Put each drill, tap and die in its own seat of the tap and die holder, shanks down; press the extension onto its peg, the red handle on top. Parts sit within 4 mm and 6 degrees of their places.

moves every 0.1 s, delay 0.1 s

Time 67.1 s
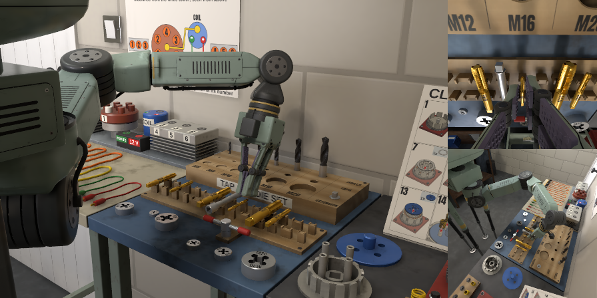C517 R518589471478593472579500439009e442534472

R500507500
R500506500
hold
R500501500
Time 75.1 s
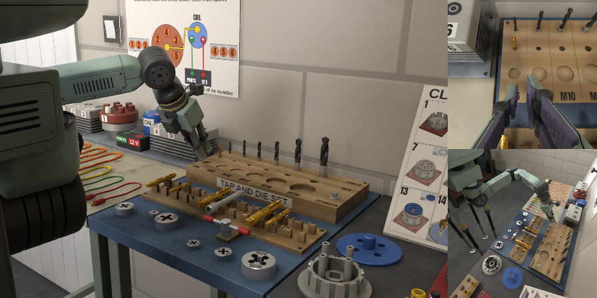C517 R491582513529588538579500439012e392542456

R496497482483500513500
R496498482484500513500
R496498481484500514500
R496500481483500513500
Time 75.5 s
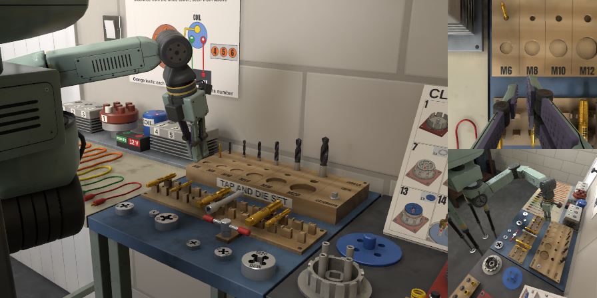C517 R490581506515597519579500439012e399536459

R496503482483500513500
R496507483484500513500
R497511487484500513500
R497515491484500513500
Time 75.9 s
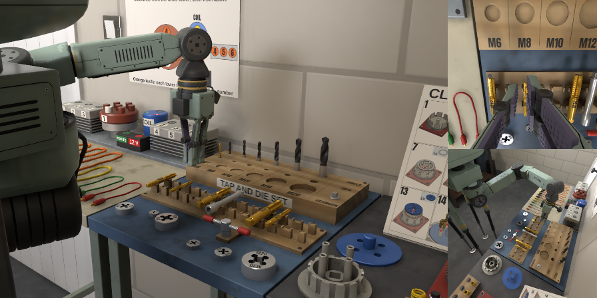C517 R488582497494599492579500439012e412533465

R498514495485500512500e528501510
R500510498488500510500e526493506
R500504499493500506500
R500501500
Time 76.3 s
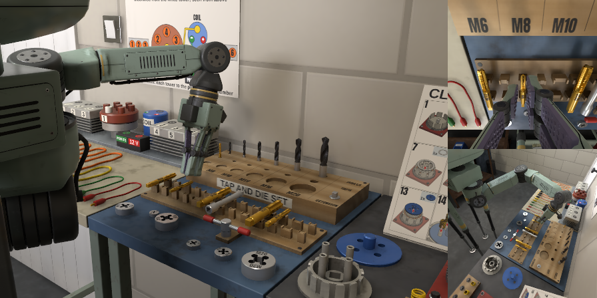C517 R488587495480594474579500439012e421533468

hold
hold
R501504500
R501508500
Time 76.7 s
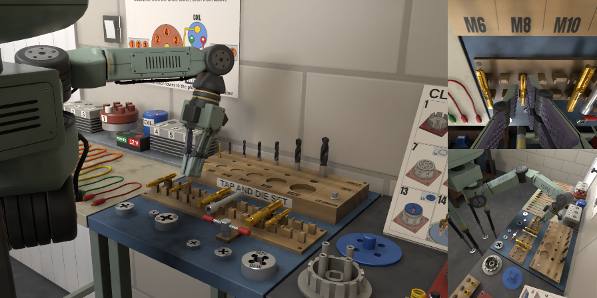C517 R488587495478593472579500439012e422532468

R501511500
R500509500
R500508500
R500506500
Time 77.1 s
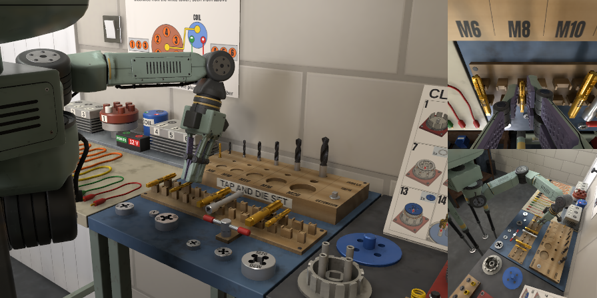C517 R488591495478593472579500439012e422534469

R500504500
hold
R500501500500500500488
hold
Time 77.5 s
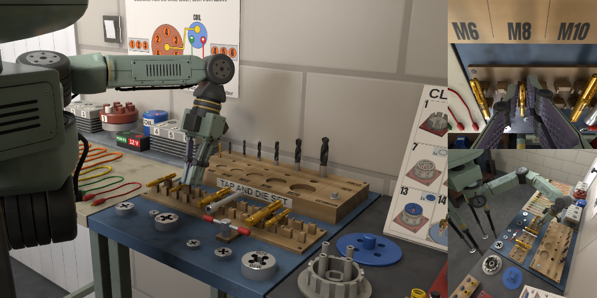C517 R488592495478593472579500439012e422535469

hold
hold
hold
hold
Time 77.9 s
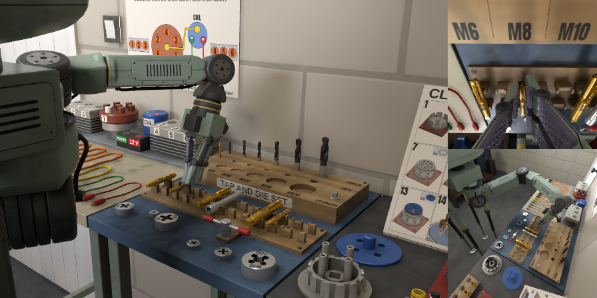C517 R488592495478593472579500439007e422535469

hold
hold
hold
hold
R499493499504500496500
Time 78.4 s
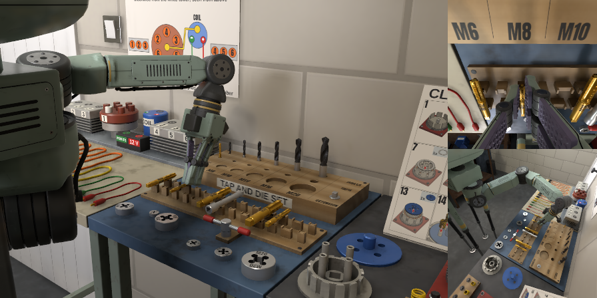C517 R488592495478593472579500439007e422535469

R498485498509500492500
R497475497513499490500
R498470498515499488500
R503467504516500487500
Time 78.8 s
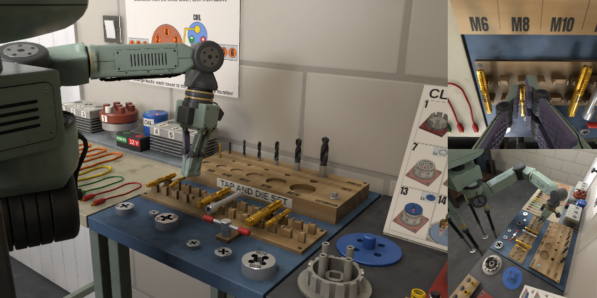C517 R487585495488598485579500439007e415531465

R508468510516500487500
R514477518516500487500
R517486523516500487500
R518491525516500487500
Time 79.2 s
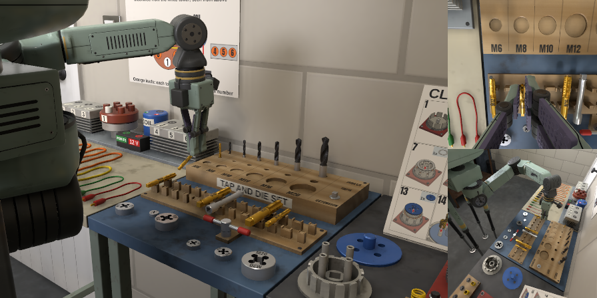C517 R492574501509599511579500439007e404526458

R518491525516500487500
R518492524517500487500
R517493523517500487500
R517494523517500487500
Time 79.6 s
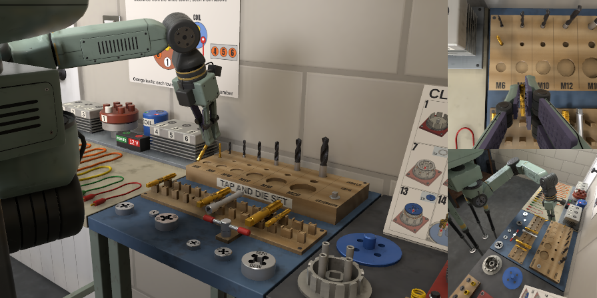C517 R498571510524592531579500439007e402528457

R516496523517500487500
R517498522517500487500
R516499521516500487500
R514501519516500487500
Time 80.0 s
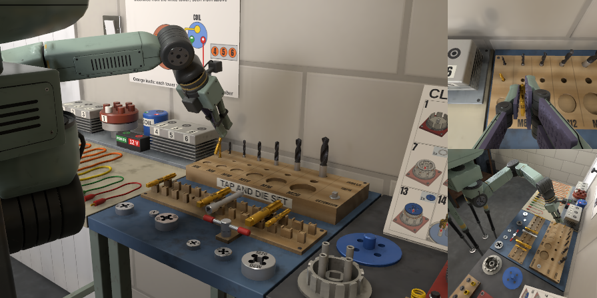C517 R505569519539576552579500439007e398532457

R513504517516500487500
R510508513517500487500
R507511508516500487500
R503515503514500489500
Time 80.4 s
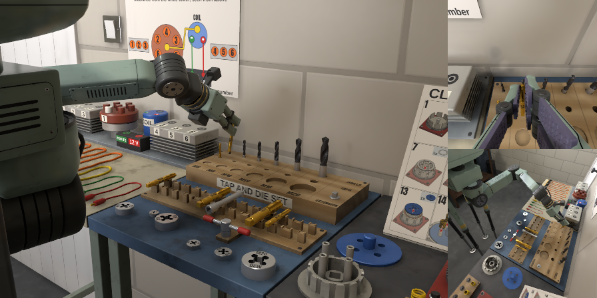C517 R510570526551554567580500439007e394542457

R501516500510500492500
R500512500505500496500
R500508500
hold
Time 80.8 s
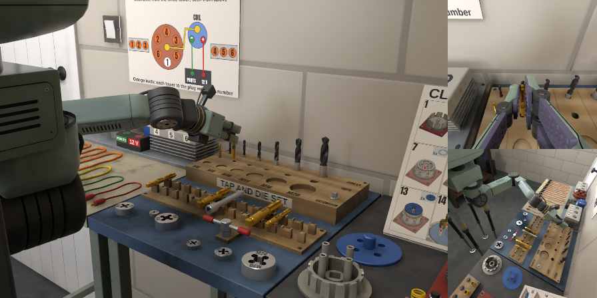C517 R510575526555541573579500439007e390558456

R500502499500500500500
hold
hold
R501501501502500499500
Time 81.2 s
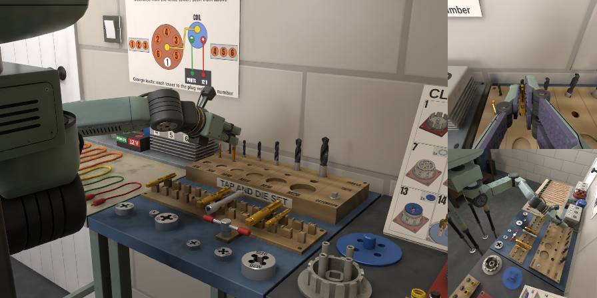C517 R510576526555541573579500439007e390559456

R501501502503500499500
R502502502
R501502501
R500505500
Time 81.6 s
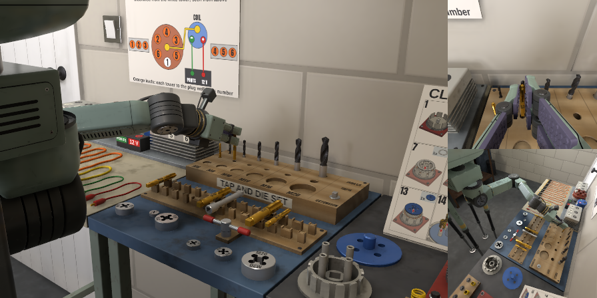C517 R511577526556538574579501439007e390561456

R500508499
R500506499
hold
R500500500
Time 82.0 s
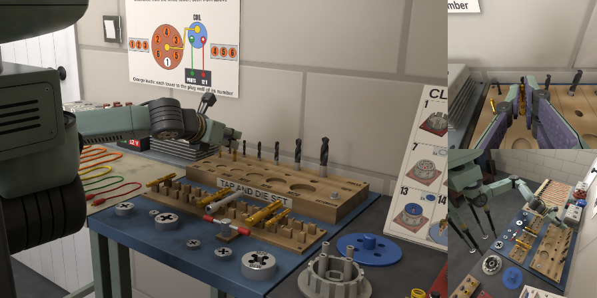C517 R511579526556538574580501439007e390563456

hold
R500501500
R500506500
R500511500
R500513500
R500512500
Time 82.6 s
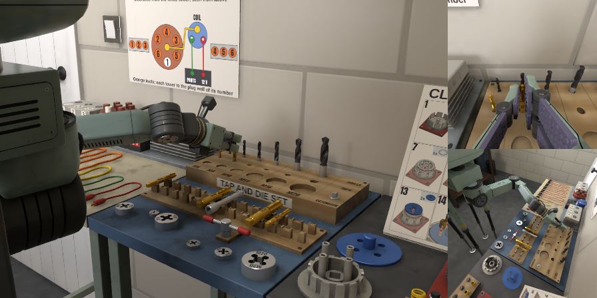C517 R511582526556538574579501439007e390565456

R500507500
R500503500500500500514
R500501500500500500512
hold
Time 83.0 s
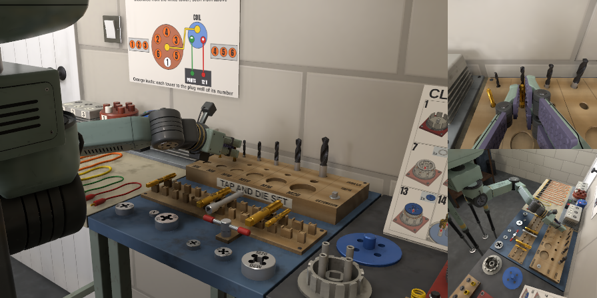C517 R511585526556538574579501439009e390568456

hold
hold
hold
R499499500
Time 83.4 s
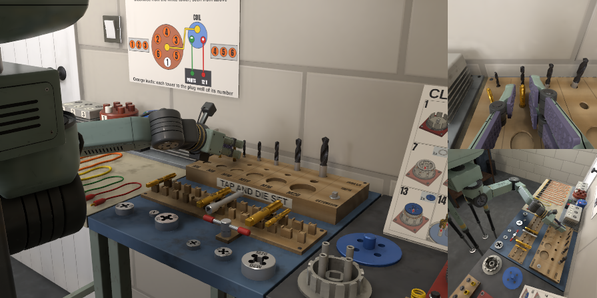C517 R511585526556538574579501439019e390568456

R496498495e495494497
R492496489499500500500
R489493479495500504500
R489490471490500507495
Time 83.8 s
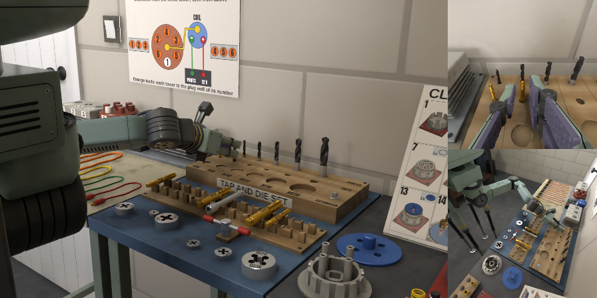C517 R509584523556539573580500439019e388566455

R498492465487500511500
R508495463484500513500e516448509
R516498464483500513500e528451514
R519498465483500513500e533458515
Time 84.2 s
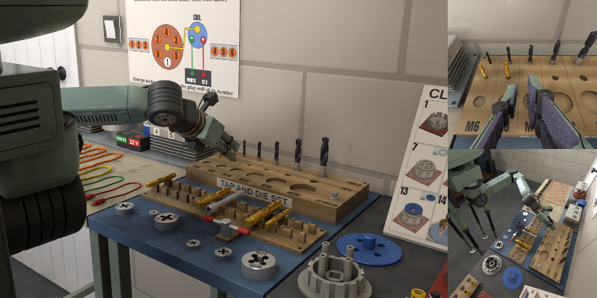C517 R510581507547563562580501439014e392545456

R520498464483500513500
R520497465483500513500
R520497466483500513500
R521497465483500513500
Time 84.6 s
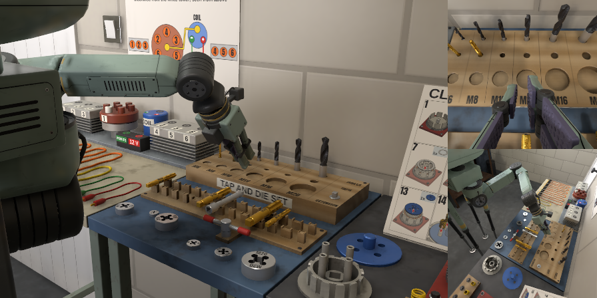C517 R517580495535581547579500439014e403535461

R519498465484500513500
R519498465484500513500
R519497466484500512500e546503514
R519497466483500512500e547510514
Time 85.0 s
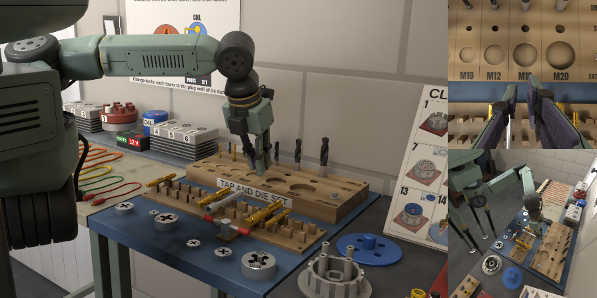C517 R525579480519595526579501439014e421527466

R519498465483500513500e549506510
R520499465484500513500
R519504467484500513500
R516510472484500513500e541503500
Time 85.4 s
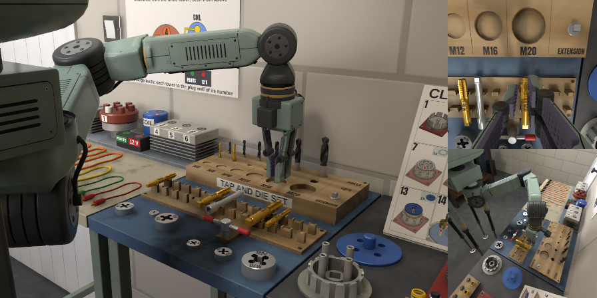C517 R534578466501600502579500439014e441529470

R511515481483500512500e535507500
R507517488484500512500e529513501
R502514495486500510500
R500510498489500508500
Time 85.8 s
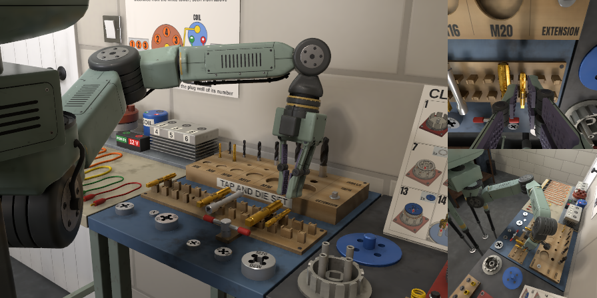C517 R538584458484596479579500439014e456532471

R499505500494500505500
hold
hold
R498505499
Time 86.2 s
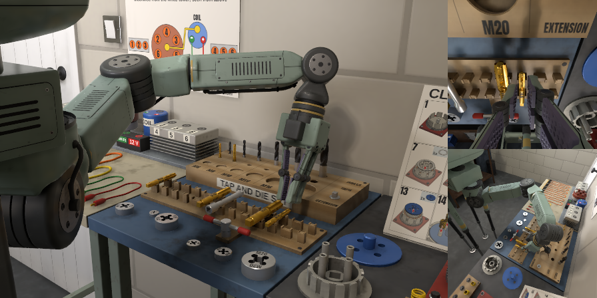C517 R538586458478593472579500439014e461536471

R497510498
R498513498
R499513499
R500511500
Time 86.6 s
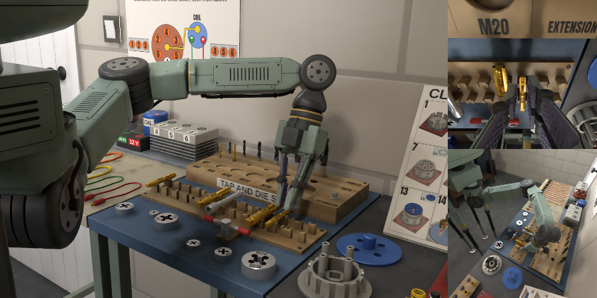C517 R537590457478593472579500439014e460537472

R500508500500499500500
hold
R500501501
hold
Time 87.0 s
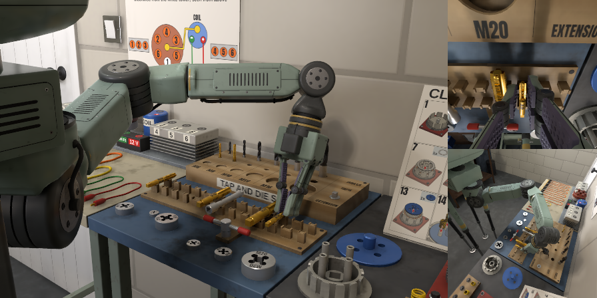C517 R537592458478593472580500439014e460539472

R500501500500500500486
hold
hold
hold
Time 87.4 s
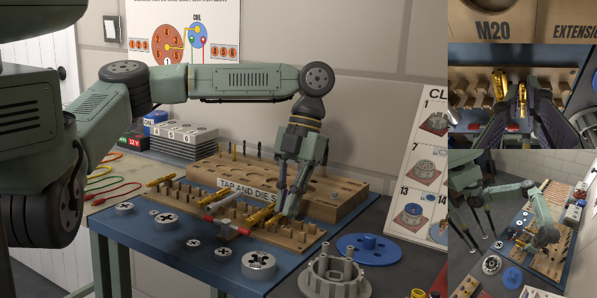C517 R537592458478593472580500439009e460539472

hold
hold
hold
hold
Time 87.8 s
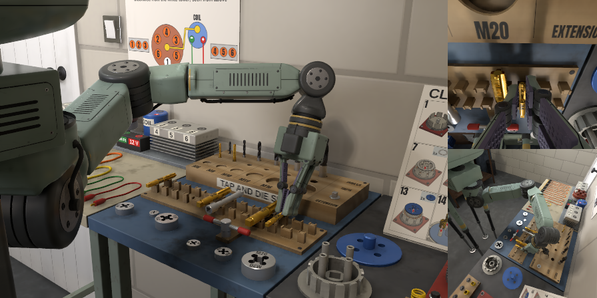C517 R537592458478593472580500439009e460539472

R500501500
R500500500501500499500
R499494500504500497500
R498485499507500494500
R498475499511500491500
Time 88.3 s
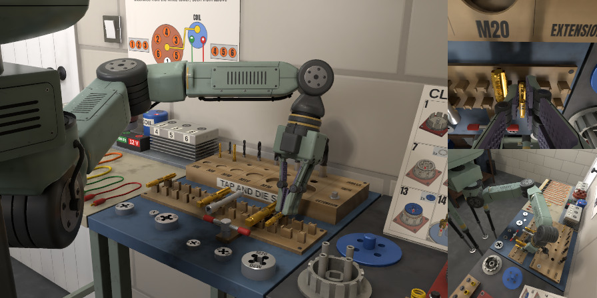C517 R536590457482596477580500439009e457536472

R497468502514500489500
R495468510515500488500
R492471518515500488500
R488479528515500488500
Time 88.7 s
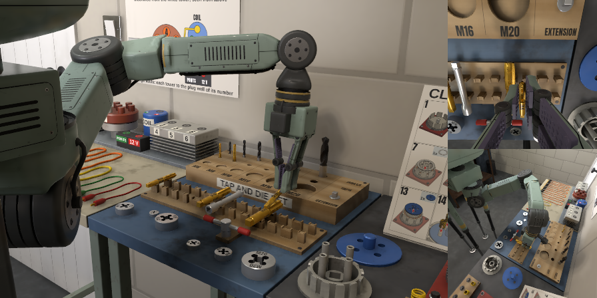C517 R534577461498600498580500439009e446526469

R485486536515500488500e460497497
R483489543515500488500e460515502
R482489547515500488500e460521502
R481491548516500488500
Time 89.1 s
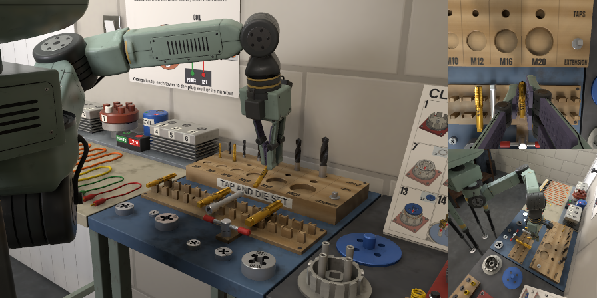C517 R527572478516597519579499439009e429529469

R481491548517500488500
R481492547516500488500
R481492546515500488500
R483493543516500488500
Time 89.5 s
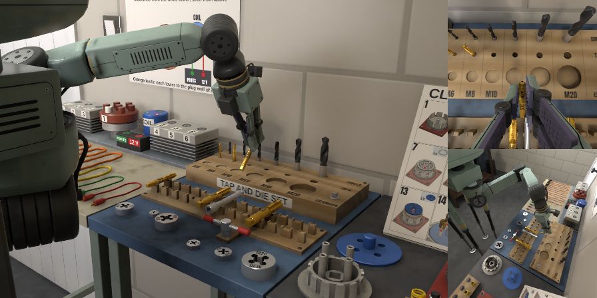C517 R519568498531586540579500439009e412535465

R487495541516500488500
R494498535516500488500
R501500530516500488500
R506502523516500487500
